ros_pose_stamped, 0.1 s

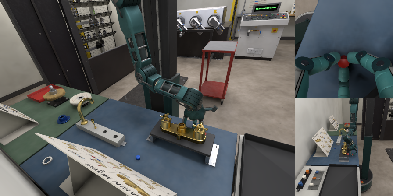R 60 314 16, 0 0 -100, 99 16 0, 16, tips 0 -16 153, 13 7 153, -16 9 153. Base. Camera 584 503 568, -62 -56 -54, -62 78 -10
pose: {position: {x: 0.0597, y: 0.3136, z: 0.0164}, orientation: {x: 0.649, y: 0.761, z: 0.002, w: 0.001}}
gripper: {position: 0.0163}
thumb: {thumb_x: 0.0000, thumb_y: -0.0157, thumb_z: 0.1531}
index: {index_x: 0.0128, index_y: 0.0074, index_z: 0.1532}
middle: {middle_x: -0.0163, middle_y: 0.0094, middle_z: 0.1530}
base: {forward: 0.0000, left: 0.0000, turn_left: 0.000}

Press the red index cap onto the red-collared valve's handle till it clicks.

pose: {position: {x: 0.0597, y: 0.3136, z: 0.0167}, orientation: {x: 0.649, y: 0.761, z: 0.002, w: 0.001}}
gripper: {position: 0.0000}
thumb: {thumb_x: 0.0000, thumb_y: -0.0080, thumb_z: 0.1485}
index: {index_x: 0.0032, index_y: 0.0018, index_z: 0.1466}
middle: {middle_x: -0.0067, middle_y: 0.0039, middle_z: 0.1474}
base: {forward: 0.0001, left: 0.0000, turn_left: 0.000}
